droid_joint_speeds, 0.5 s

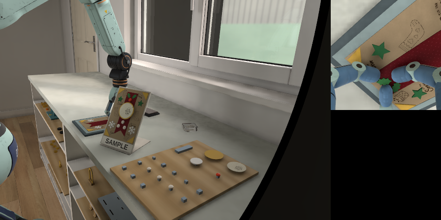R joints -16 42 103 -5 27 -92, 450 145 10, 0 0 -100, -39 92 0, 18, tips 0 -17 133, 15 9 133, -15 9 132. Torso joints 258. Base. Camera 60 -740 373, 55 78 -31, 83 -56 4

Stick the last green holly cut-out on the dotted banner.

[-0.01, -0.02, 0.01, 0.00, 0.01, 0.00, 0.86, 0.000, 0.000, 0.000, 0.000, 0.000, 0.000, 0.000, 0.000, 0.000, 0.000, 0.000, 0.000, 0.000]
